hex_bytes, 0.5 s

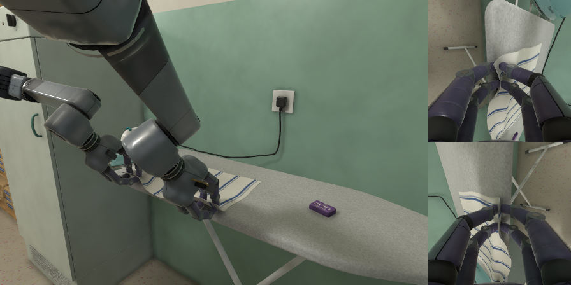R -15 337 603, 39 74 55, -43 67 -61, 0, tips 21 -7 177, 22 8 176, -22 7 176, -22 -9 177. L -267 336 786, 39 74 54, 43 -67 61, 0, tips 21 7 175, 22 -6 176, -22 -7 177, -22 10 177. Camera 1240, 0 27 96, 100 -1 0

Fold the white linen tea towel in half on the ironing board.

7FF7FF805800800800FFF800800800800800800800800800800800800800800800800800800FFF800800800800800800800800800800800800
